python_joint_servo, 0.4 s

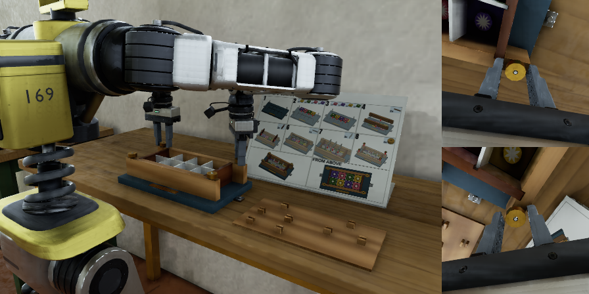R joints 82 40 -94 104 82 -82 -68, 428 -147 930, 0 0 -100, 74 68 0, 34. L joints 104 33 -123 104 -83 63 69, 425 145 930, 0 0 -100, -5 100 0, 34. Torso joints 459. Base. Camera -335 -616 1233, 78 55 -29, 57 -82 0
right.servo_j([1.438, 0.693, -1.649, 1.815, 1.428, -1.439, -1.179])
right.gripper.move(0.034)
left.servo_j([1.824, 0.582, -2.147, 1.820, -1.456, 1.105, 1.203])
left.gripper.move(0.034)
torso.move(0.459)
base.move(0.000, 0.000, 0.000)

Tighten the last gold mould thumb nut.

right.servo_j([1.451, 0.692, -1.671, 1.812, 1.436, -1.421, -2.150])
left.servo_j([1.850, 0.567, -2.191, 1.820, -1.434, 1.067, 2.169])
torso.move(0.461)
